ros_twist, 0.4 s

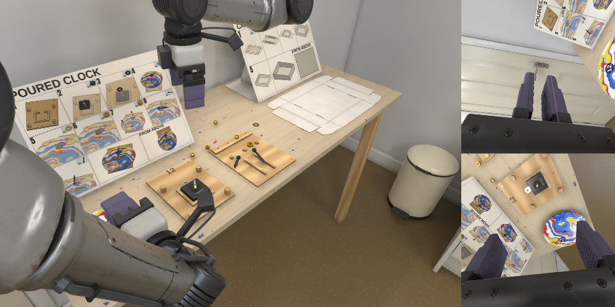R 4 2 311, 0 0 -100, -83 56 0, 94. L -77 268 248, 98 -22 0, 0 0 -100, 14. Base. Camera -399 448 624, 43 -65 -63, -83 -56 1

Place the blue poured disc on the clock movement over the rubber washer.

right_twist: {linear: {x: 0.001, y: 0.001, z: -0.073}, angular: {x: 0.00, y: 0.00, z: 0.02}}
right_gripper: {position: 0.094}
left_twist: {linear: {x: 0.000, y: 0.000, z: -0.072}, angular: {x: 0.00, y: 0.00, z: 0.00}}
left_gripper: {position: 0.014}
cmd_vel: {linear: {x: 0.000, y: 0.000}, angular: {z: 0.000}}
